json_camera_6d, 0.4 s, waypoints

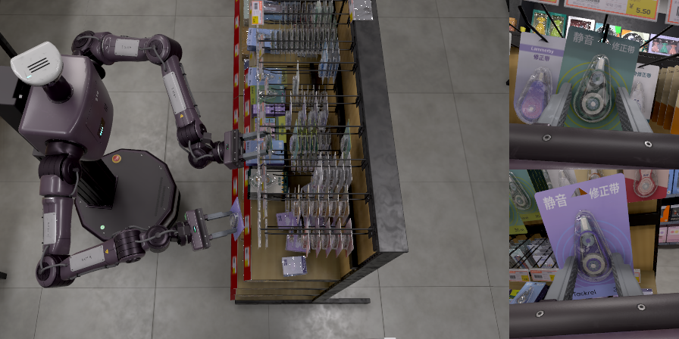R -71 153 1307, 94 -19 28, 26 94 -24, 40. L 26 -78 1339, 92 -18 -35, 1 90 -43, 51. Base. Camera 2490, 2 -37 -93
{"right": {"position": [-0.071, 0.153, 1.307], "rotation": [0.219, -0.300, -0.928, 0.257, 0.936, -0.242], "gripper": 0.040}, "left": {"position": [0.026, -0.078, 1.339], "rotation": [-0.391, -0.390, -0.834, 0.013, 0.904, -0.428], "gripper": 0.051}, "base": [0.000, 0.000, 0.000]}

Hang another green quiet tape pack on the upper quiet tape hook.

{"right": {"position": [-0.070, 0.153, 1.307], "rotation": [0.219, -0.301, -0.928, 0.257, 0.936, -0.242], "gripper": 0.033}, "left": {"position": [0.017, -0.076, 1.344], "rotation": [-0.389, -0.389, -0.835, 0.011, 0.905, -0.426], "gripper": 0.064}, "base": [0.000, 0.000, 0.000]}
